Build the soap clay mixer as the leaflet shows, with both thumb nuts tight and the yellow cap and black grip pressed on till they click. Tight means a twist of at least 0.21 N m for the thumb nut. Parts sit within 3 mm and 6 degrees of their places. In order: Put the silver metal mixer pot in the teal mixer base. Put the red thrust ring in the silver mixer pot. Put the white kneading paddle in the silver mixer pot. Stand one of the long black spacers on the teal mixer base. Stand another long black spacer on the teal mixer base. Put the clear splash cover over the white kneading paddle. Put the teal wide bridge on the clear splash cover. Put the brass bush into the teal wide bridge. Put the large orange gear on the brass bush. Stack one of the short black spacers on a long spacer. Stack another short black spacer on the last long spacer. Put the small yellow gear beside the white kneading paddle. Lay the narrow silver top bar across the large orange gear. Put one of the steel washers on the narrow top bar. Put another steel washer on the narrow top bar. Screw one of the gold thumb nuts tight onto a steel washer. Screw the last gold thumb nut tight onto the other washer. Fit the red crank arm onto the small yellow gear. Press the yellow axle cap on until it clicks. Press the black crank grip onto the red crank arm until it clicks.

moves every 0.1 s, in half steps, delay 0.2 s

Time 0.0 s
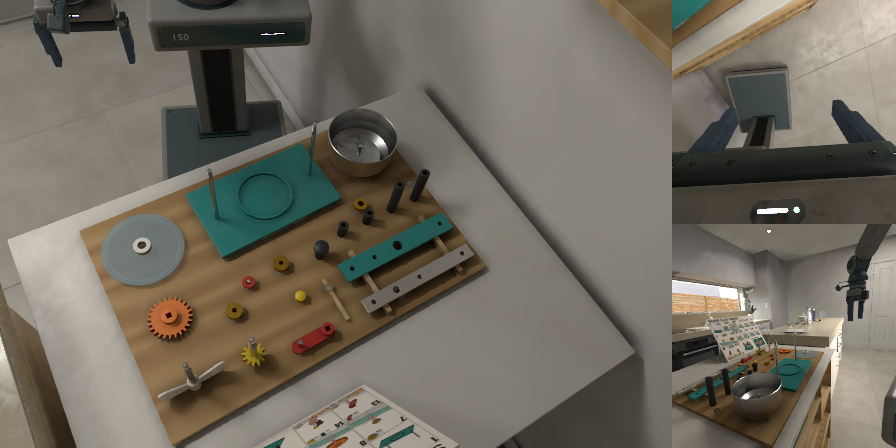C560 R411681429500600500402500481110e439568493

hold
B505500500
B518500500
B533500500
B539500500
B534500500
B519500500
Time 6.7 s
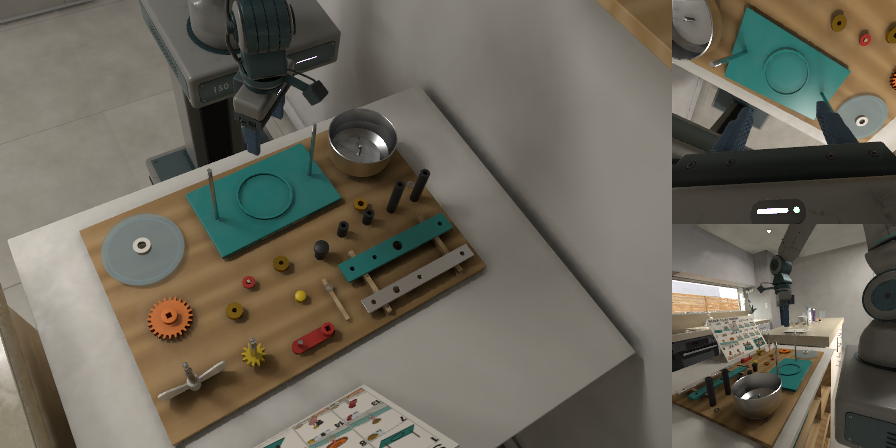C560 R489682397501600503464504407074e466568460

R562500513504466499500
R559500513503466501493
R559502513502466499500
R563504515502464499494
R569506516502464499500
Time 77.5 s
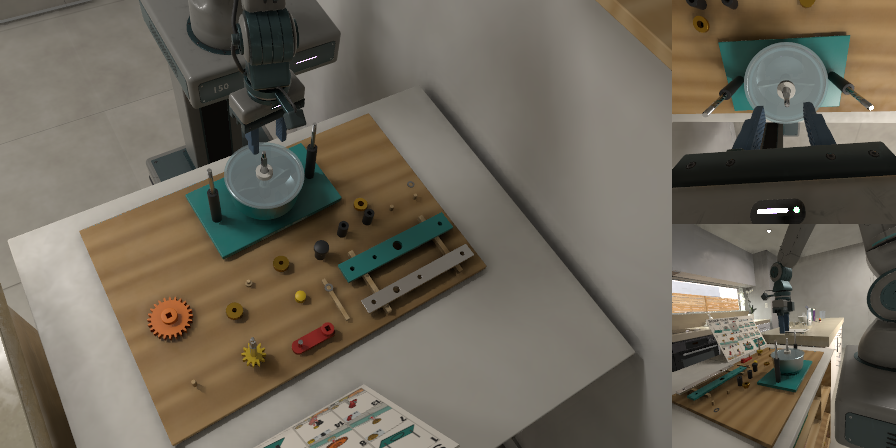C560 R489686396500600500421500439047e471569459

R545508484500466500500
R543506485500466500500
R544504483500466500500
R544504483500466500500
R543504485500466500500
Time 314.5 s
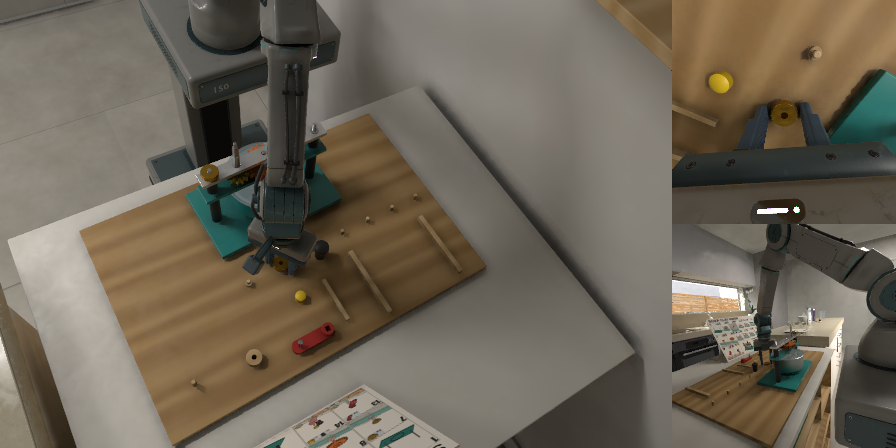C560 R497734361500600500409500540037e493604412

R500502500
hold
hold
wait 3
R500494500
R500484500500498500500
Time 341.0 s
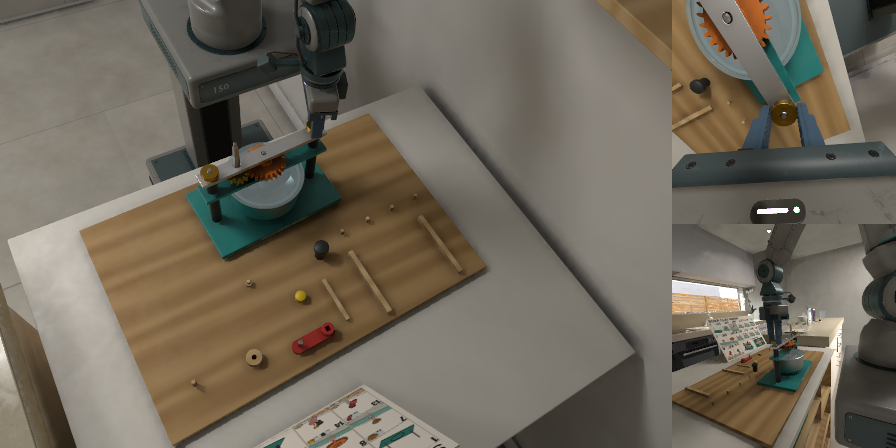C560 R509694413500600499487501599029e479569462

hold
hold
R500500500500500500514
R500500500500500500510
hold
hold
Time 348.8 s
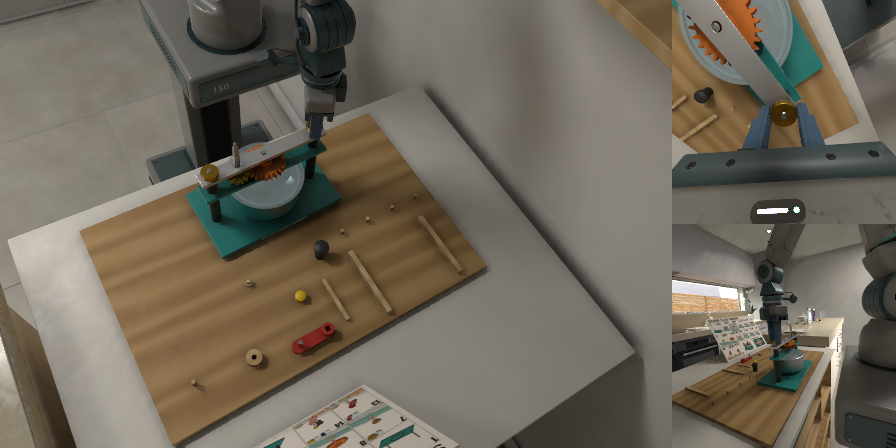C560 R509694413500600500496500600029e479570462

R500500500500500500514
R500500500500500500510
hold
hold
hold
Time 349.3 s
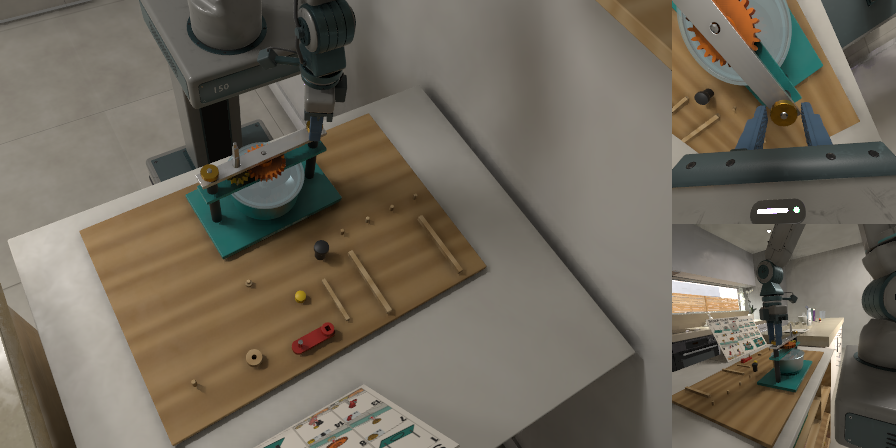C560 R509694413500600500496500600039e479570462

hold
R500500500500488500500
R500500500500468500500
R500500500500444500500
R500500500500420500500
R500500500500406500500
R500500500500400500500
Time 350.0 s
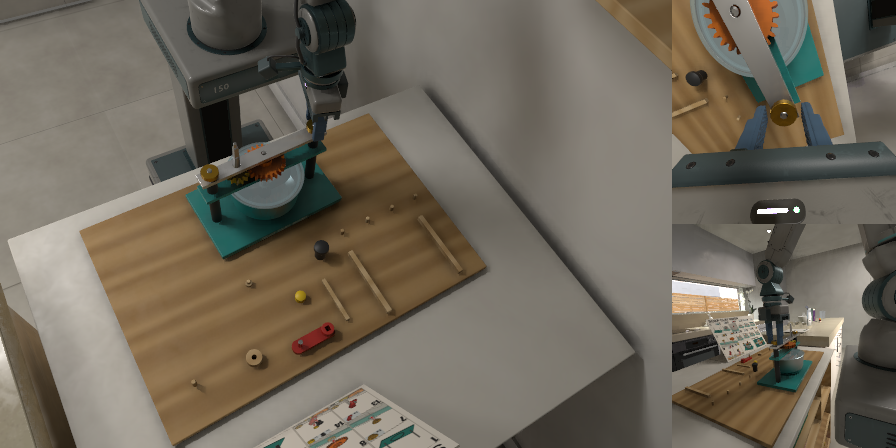C560 R509694413500600500466500594039e479570462

R500500500500400500500
R499500498500400500500
R499500498500400500500
R500500500500400500500
R501500502500400500500
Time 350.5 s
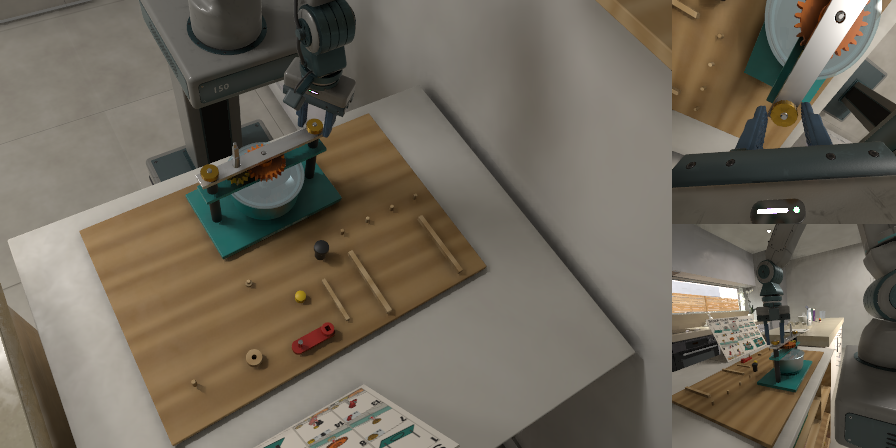C560 R508694412500600500404500529039e477570461

R500500500500400500500
R499498498500400500500
R500498500500400500500
R500500500500400500500
R500502500500400500500
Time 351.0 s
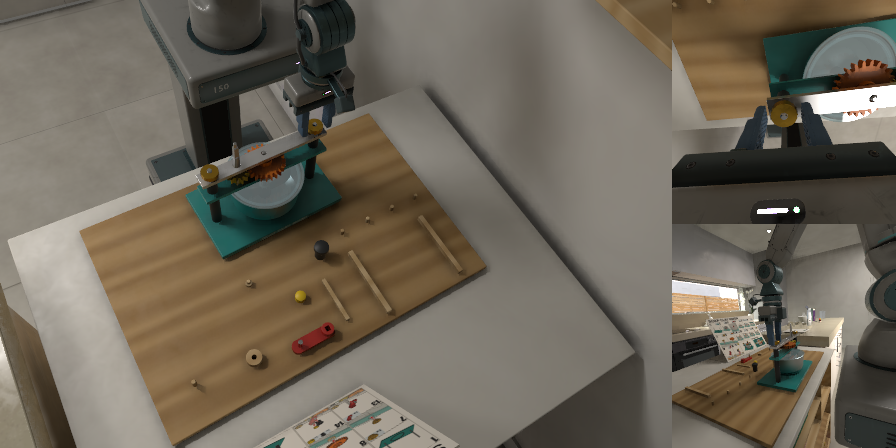C560 R509694412501600500420501440039e476569460

R500500500500400500500
R500500500500400500500
R500500500500400500500
R500500500500400500500
R500500500498400501500
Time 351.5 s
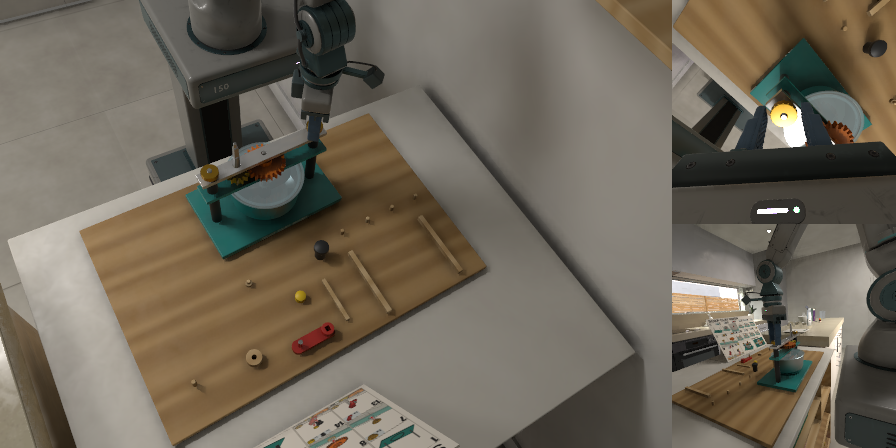C560 R509694412501600501501501400039e474570458

R498500501500400500500
R498500501500400500500
R499498498500400500500
R500498500500412500500
R500500500500432500500
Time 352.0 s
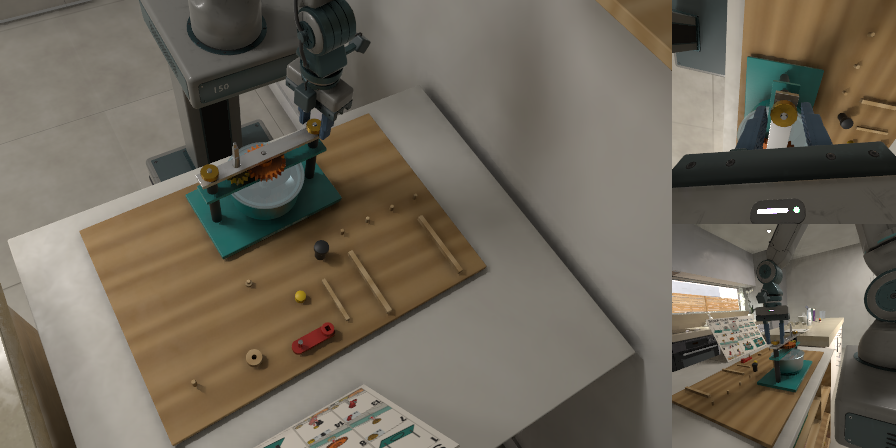C560 R509694412500600500581501442039e472570457

R500502500500456500500
hold
R500500500500496500500
hold
R500500500500500500461
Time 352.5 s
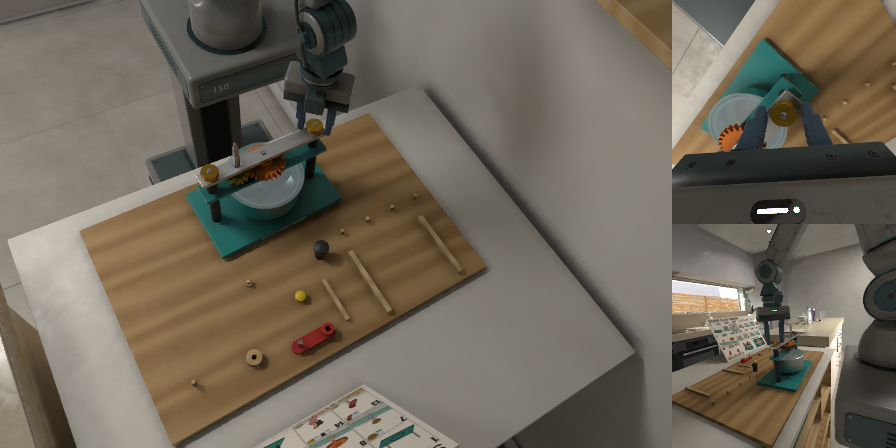C560 R510694412499600500598501483039e471570456

hold
hold
hold
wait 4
R500498500500522500500
R500498500500546500500
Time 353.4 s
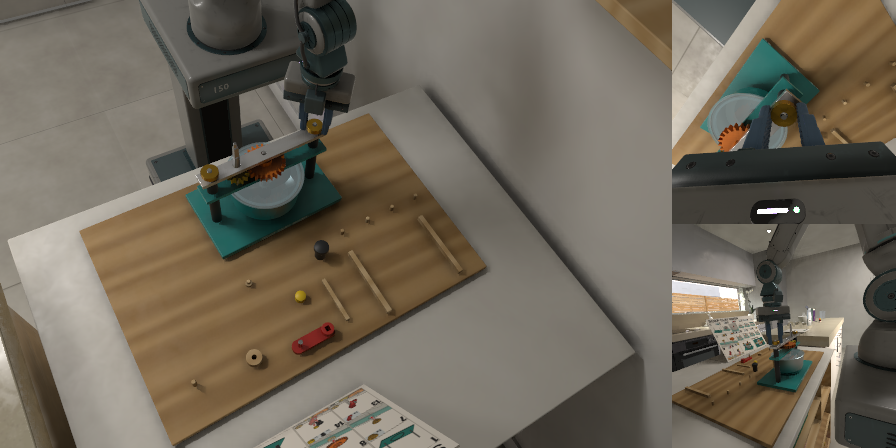C560 R510694412499600500599501483029e471570456

R500498500500570500500
R500498500500590500500
R500500500500598500500
R500500500500600500500
R500500500500600500500
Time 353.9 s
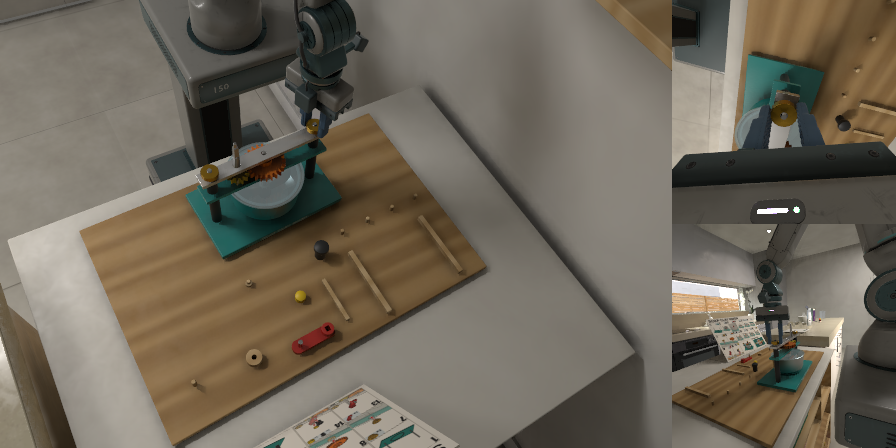C560 R509694412500600501573501431029e472570457

R500500500500600500500
R500500500500600500500
R500500500500600500500
R500500500500600500500
R500500500500600500500
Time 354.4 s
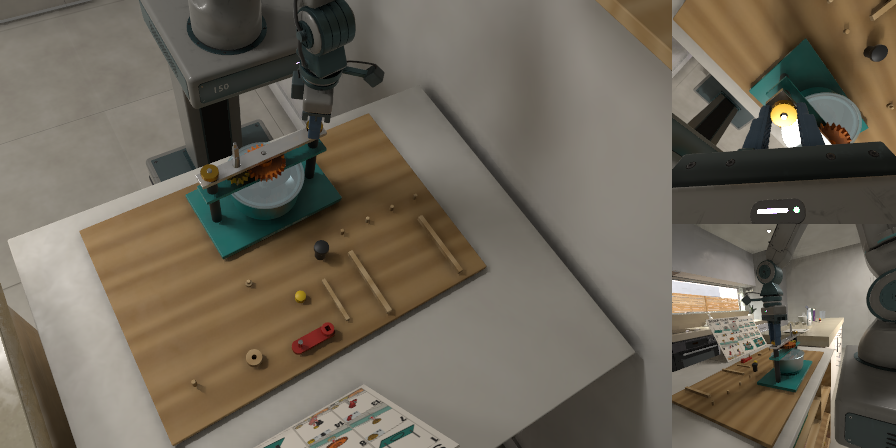C560 R509694412500600501488501401029e474570458

R500500500498600501500
R500500500498600501500
R500500500500600500500
R500500500500600500500
R500500500500600500500
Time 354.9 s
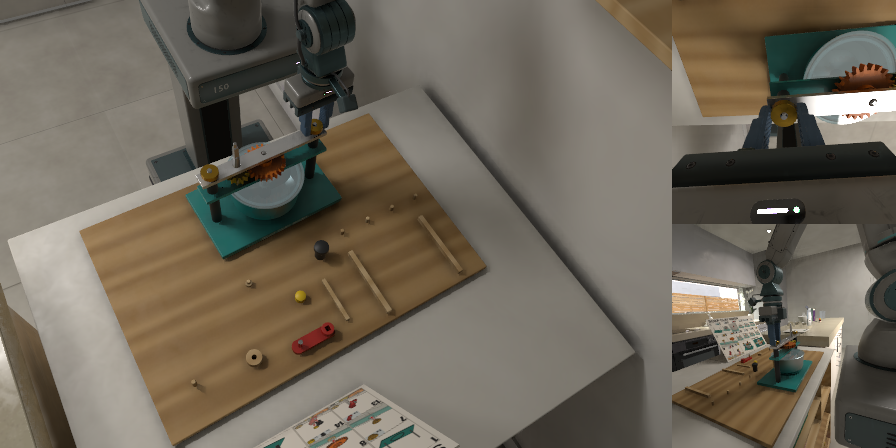C560 R508694412500600500413500451029e476570460

R500500500500600500500
R500500500500600500500
R500500500500600500500
R500500500500600500500
R500500500500600500500
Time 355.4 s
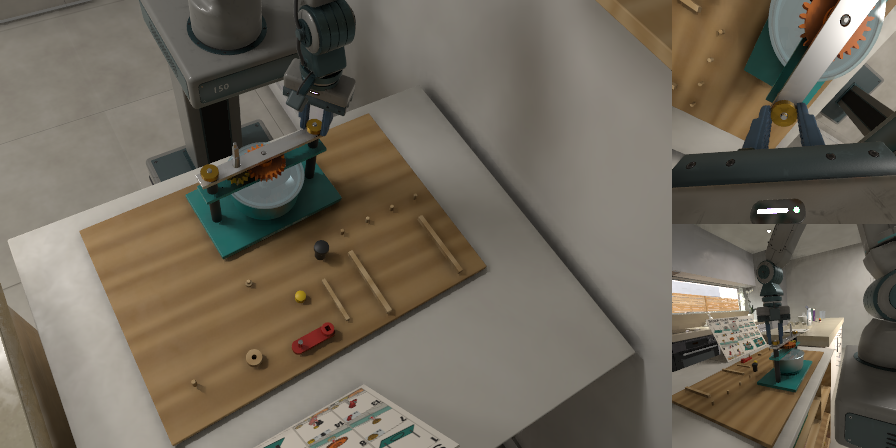C560 R508694413500600500409500541029e477570461

R500500500500600500500
R500500500500596500500
R500500500500580500500
R500500500500558500500
R500500500500530500500
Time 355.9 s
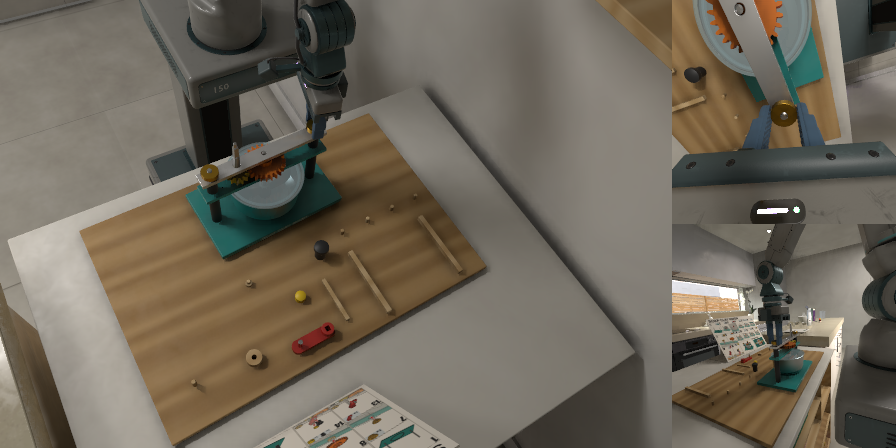C560 R509694413500600500477500597029e479570462

R500500500500510500500
hold
hold
R500500500500500500514
R500500500500500500510
hold
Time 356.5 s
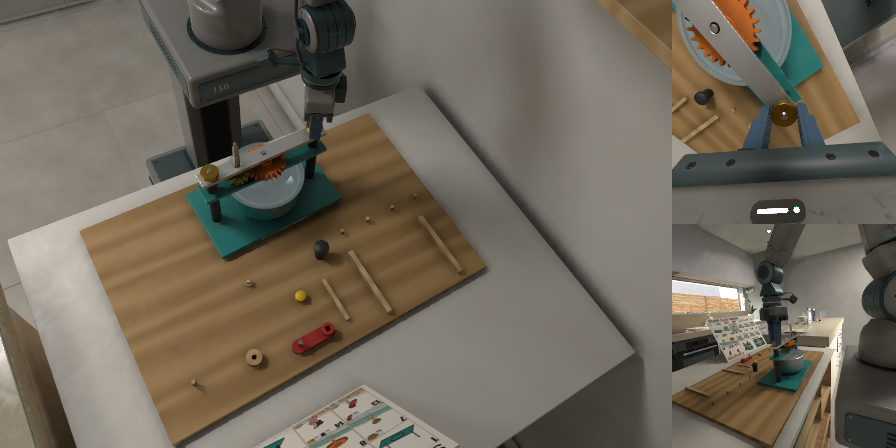C560 R509694413500600500496500600029e480570462

hold
hold
hold
R500500500500488500500
R500500500500468500500
R500500500500444500500
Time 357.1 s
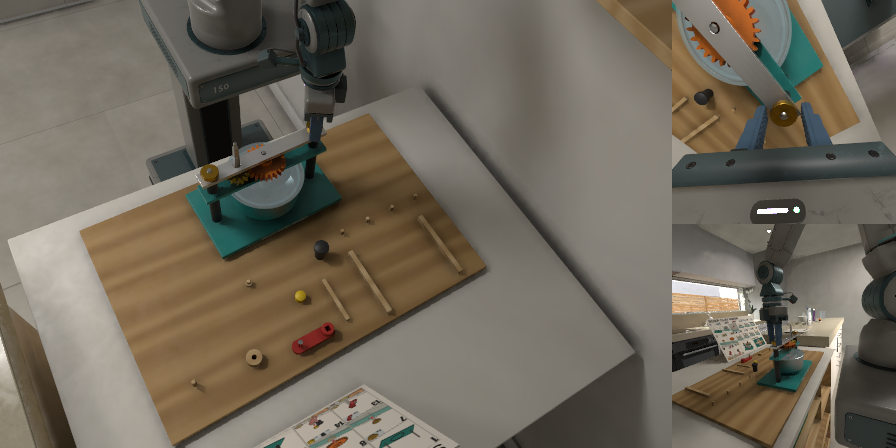C560 R509695413500600500495500600039e480570462

R500498500500420500500
R500498500500406500500
R500500500500400500500
R500500500500400500500
R500500500500400500500
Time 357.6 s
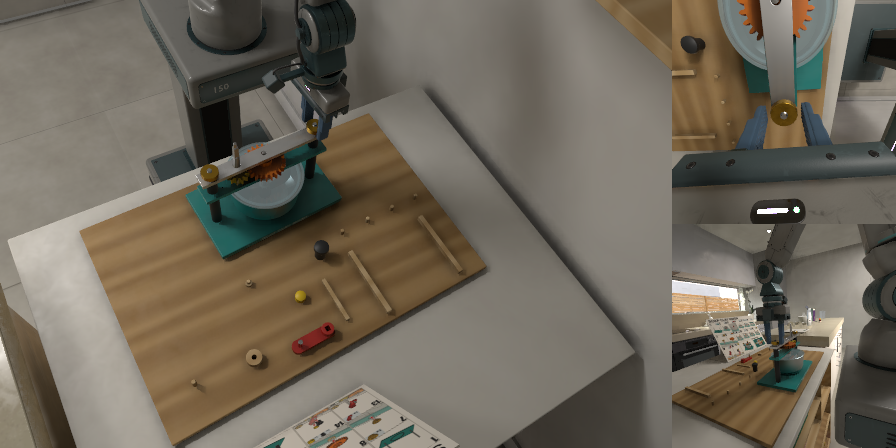C560 R509694413500600499435500576039e479570462

R498500501500400500500
R500500500500400500500
R500500500500400500500
R499500498500400500500
R499500498500400500500
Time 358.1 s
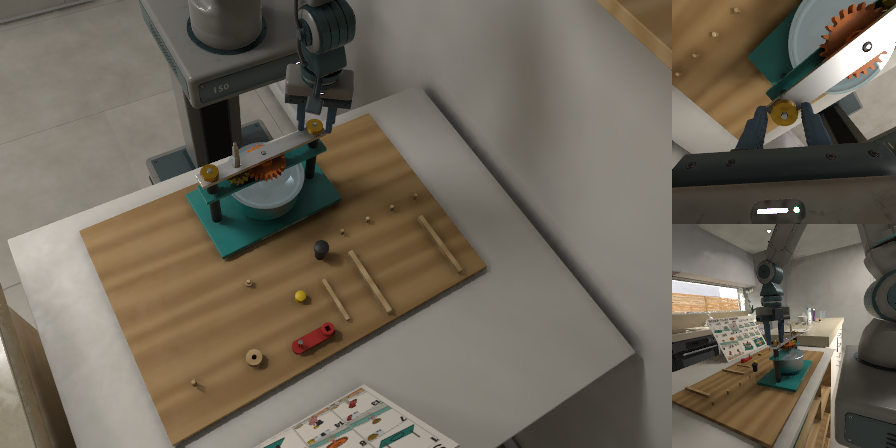C560 R508694412501600500400501492039e477569460

R500500500500400500500
R501500502500400500500
R500500500500400500500
R500500500500400500500
R500500500500400500500
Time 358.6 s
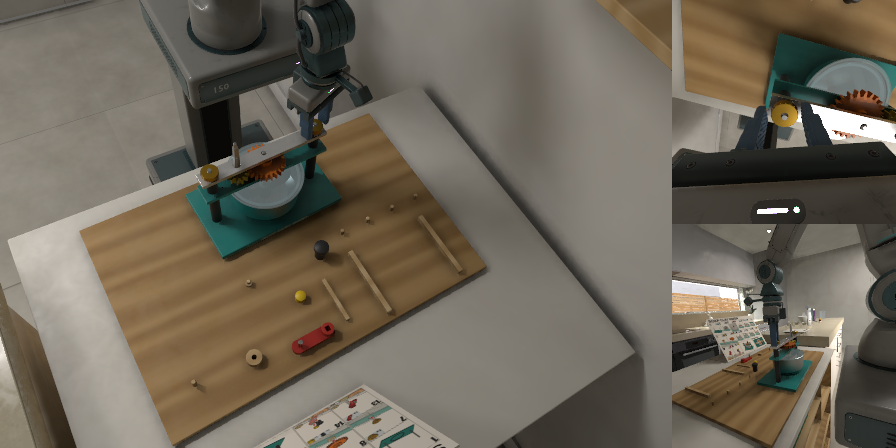C560 R509694412501600500448501415039e475570459

R500500500498400501500
R499500498498400501500
R500500500500400500500
R500500500500400500500
R498500501500400500500
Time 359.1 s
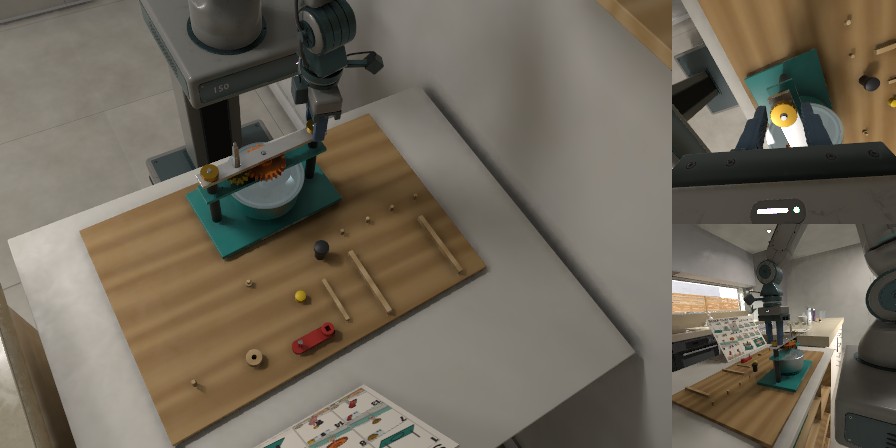C560 R509694412500600500538500407039e473570458

R498500501500400500500
R500500500500412500500
R500500500500432500500
R500498500500456500500
hold
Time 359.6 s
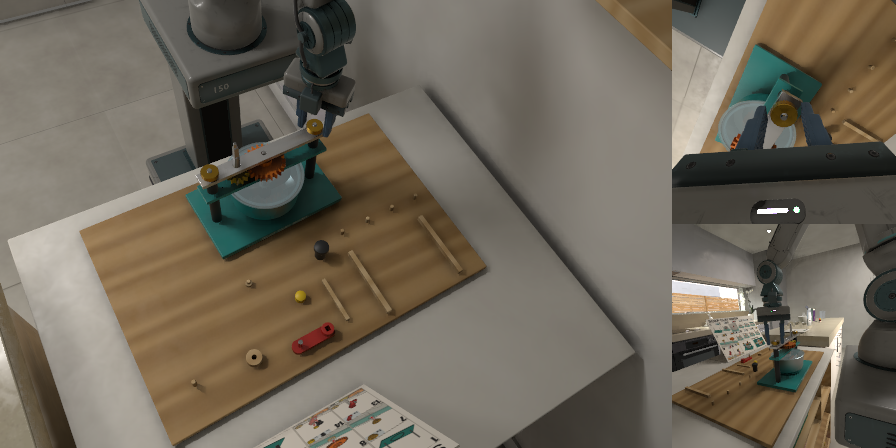C560 R510694412500600500595500470039e471570457

hold
R500500500500500500500
R500500500500500500461
hold
hold
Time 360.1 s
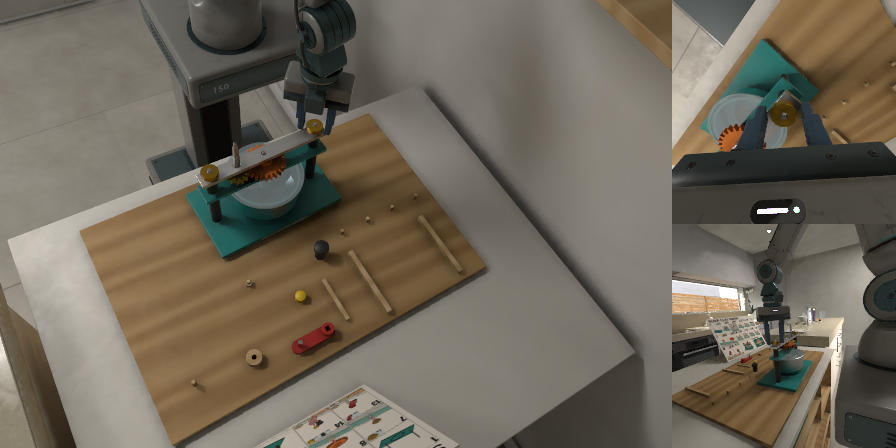C560 R510694412500600500599500483037e471570456

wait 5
R500500500500516500500
R500500500500536500500
R500500500500556500500
R500502500500572500500
R500502500500584500500
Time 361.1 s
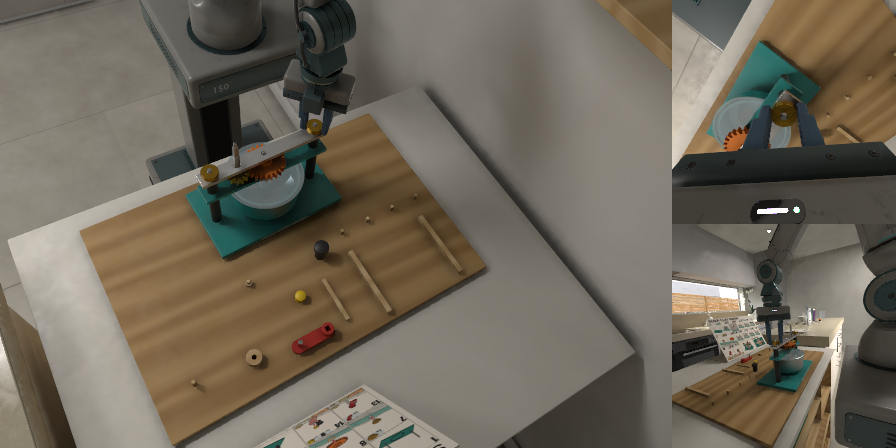C560 R510694412500600500596500470029e471570457

R500502500500592500500
R500502500500594500500
R500502500500592500500
R500502500500588500500
R500502500500582500500
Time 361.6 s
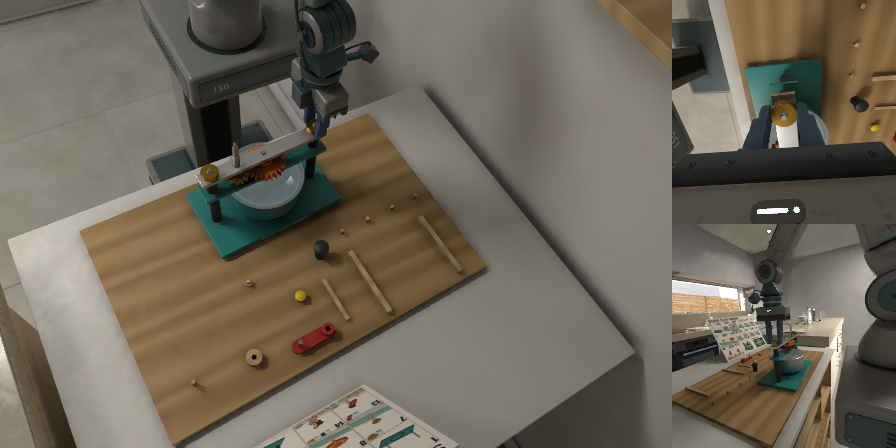C560 R509694412500600500547500412029e473570458

R500502500500574500500
R500502500500568500500
R500500500500562500500
R500500500500554500500
R500500500500548500500
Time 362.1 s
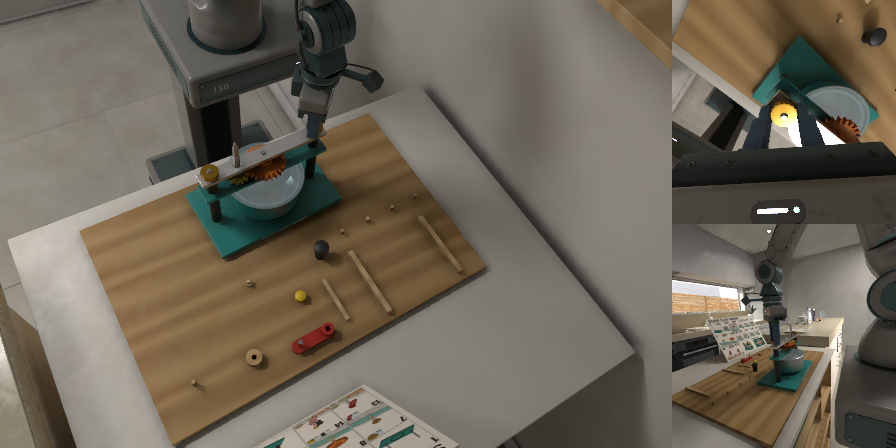C560 R509694412500600500475500403029e474570459

R498500501500542500500
R498502501500534500500
R498502501500528500500
R498502501500526500500
R498502501500526500500
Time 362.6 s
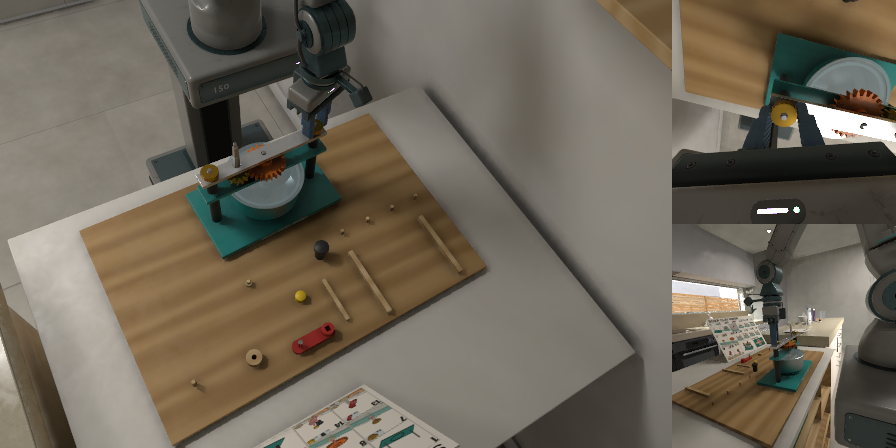C560 R509694412500600500437500422029e475570459

R499500503500526500500
R499500503500526500500
R501500502500526500500
R501500502500526500500
R501500502500526500500
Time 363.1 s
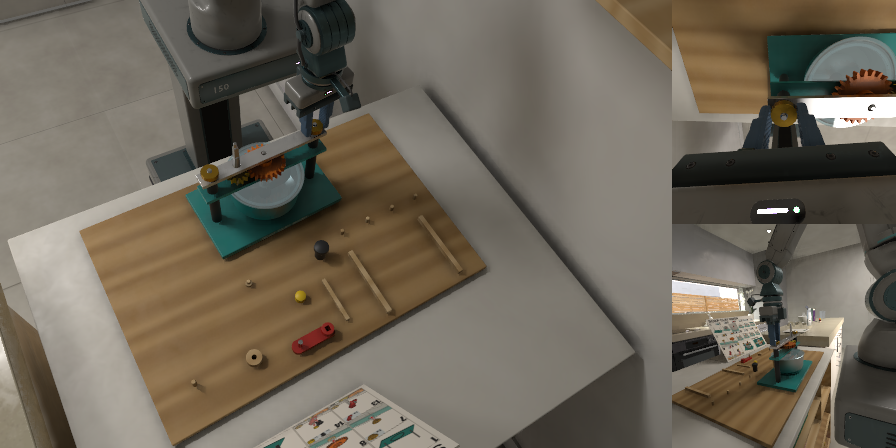C560 R509694412501600500420500441029e476570460

R498500501500526500500
R498500501500526500500
R501500502500526500500
R499500503500526500500
R499500503500526500500
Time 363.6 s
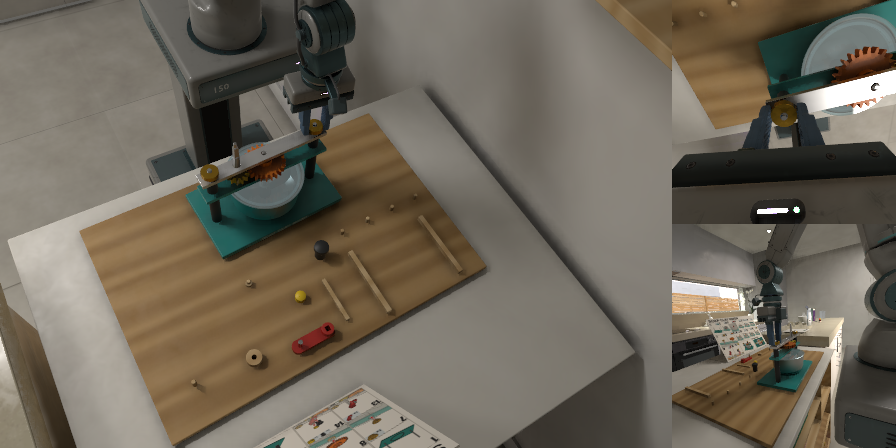C560 R508694412501600500407500462029e476570460

R499500503500528500500
R500500500500528500500
R501500502500526500500
R501500502500524500500
R500500500500500500500
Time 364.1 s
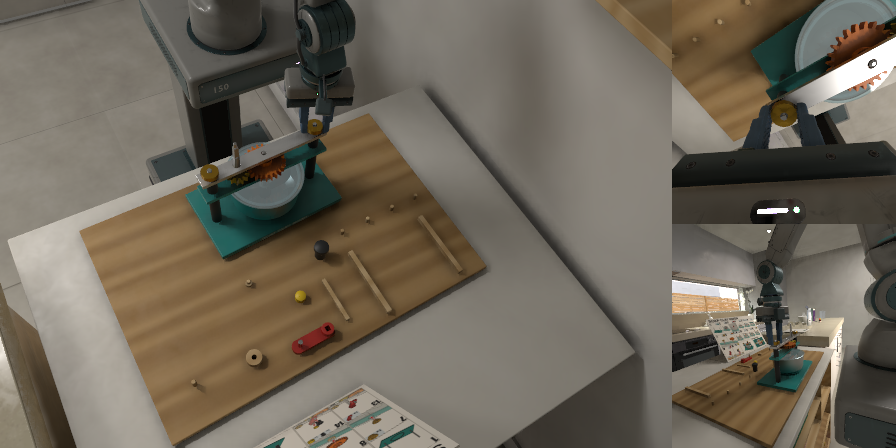C560 R508694412500600499401500487029e477570460

hold
hold
hold
hold
R500500500500500500500
R500500500500504500500
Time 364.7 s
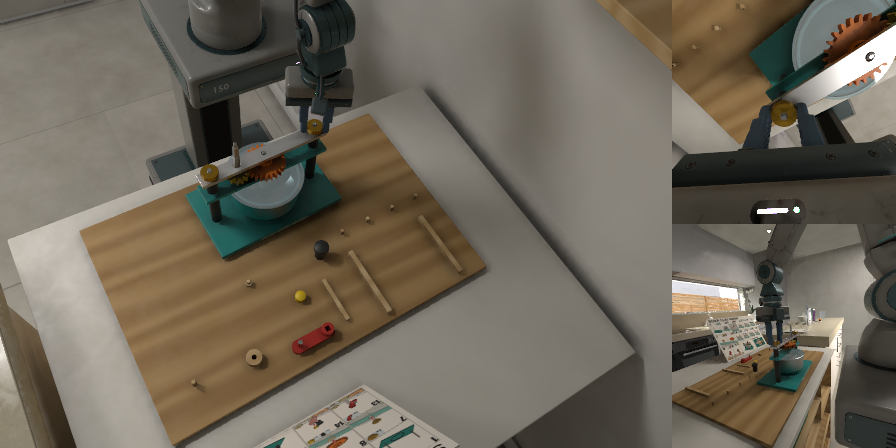C560 R508694412500600499400500492029e477570460

R500500500500510500500
R500500500500514500500
R500500500500514500500
R500500500500512500500
R500500500500508500500
R500500500500506500500
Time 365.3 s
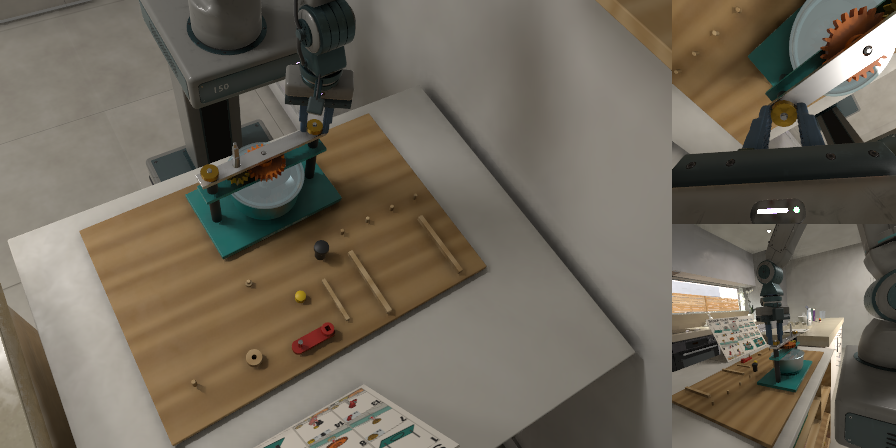C560 R508694412500600499400500499029e477570460

R500500500500506500500
R500500500500506500500
R500500500500506500500
R500500500500506500500
R500500500500506500500
